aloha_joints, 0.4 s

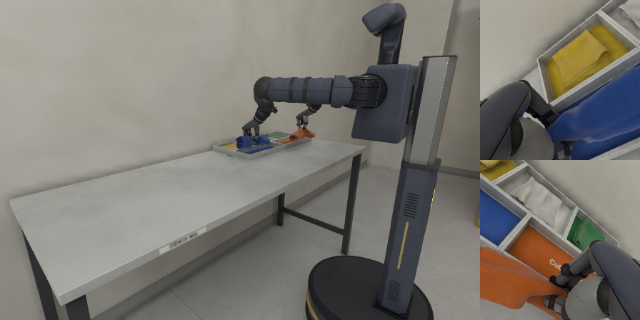R joints 55 67 -59 113 50 -69 51, 545 -320 915, 0 0 -100, 100 -7 0, 0, tips 18 34 125, 26 48 125, 5 47 125, -10 43 56, -22 42 51. L joints 92 18 -109 81 57 -59 77, 654 43 888, 0 0 -100, -100 1 0, 4, tips 13 -31 124, 17 -52 126, 5 -48 125, -10 -43 56, -22 -42 51. Torso joints 670. Base. Camera -198 1178 1211, 61 -74 -29, -77 -64 0
[1.612, 0.314, -1.903, 1.405, 1.003, -1.023, 1.345, 0.05, 0.013, -0.031, 0.124, 0.017, -0.052, 0.126, 0.005, -0.048, 0.125, -0.010, -0.043, 0.056, -0.022, -0.042, 0.051, 0.958, 1.163, -1.022, 1.973, 0.865, -1.201, 0.884, 0.00, 0.018, 0.034, 0.125, 0.026, 0.048, 0.125, 0.005, 0.047, 0.125, -0.010, 0.043, 0.056, -0.022, 0.042, 0.051, 0.670, 0.000, 0.000, 0.000]

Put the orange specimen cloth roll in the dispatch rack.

[1.588, 0.206, -1.874, 1.303, 1.009, -1.048, 1.344, 0.00, 0.018, -0.057, 0.114, 0.020, -0.035, 0.119, 0.005, -0.037, 0.118, -0.011, -0.042, 0.056, -0.021, -0.041, 0.051, 0.981, 1.133, -1.009, 1.830, 0.912, -1.154, 0.766, 0.00, 0.018, 0.064, 0.113, 0.019, 0.035, 0.119, 0.005, 0.035, 0.118, -0.010, 0.044, 0.055, -0.021, 0.041, 0.051, 0.670, 0.000, 0.000, 0.000]
